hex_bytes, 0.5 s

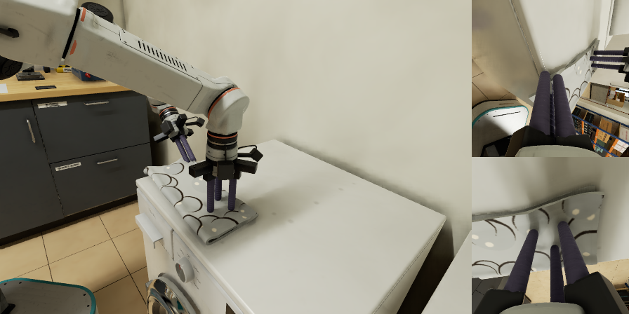R -15 377 510, 0 100 1, 96 0 -30, 40. L -121 384 746, 50 62 -61, 39 -79 -48, 9. Camera 406, 3 44 90, 100 -6 0

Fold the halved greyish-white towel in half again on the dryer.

8057FD8008008007FEA707EE84B7BD7F980B7FFF53
